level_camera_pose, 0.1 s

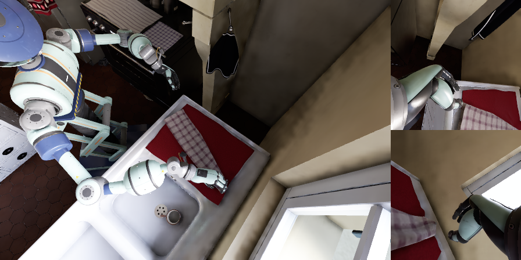R 126 824 111, 47 78 -41, 86 -51 1, 30, tips 15 24 124, 21 69 126, 4 69 125, -13 69 122. L -77 831 639, 41 41 -81, -44 -69 -57, 21, tips 15 -29 125, 21 -64 126, 4 -64 125, -13 -65 122. Camera 1842, 4 91 41, 100 -4 0
R531706278547578459586449501030t500500500i500500500m500500500r500500500 L481708410541541419456431443021t500500500i500500500m500500500r500500500

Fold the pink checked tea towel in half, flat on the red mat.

R531705278546579459586450501030t500499501r501499499 Lt500501500r500500499
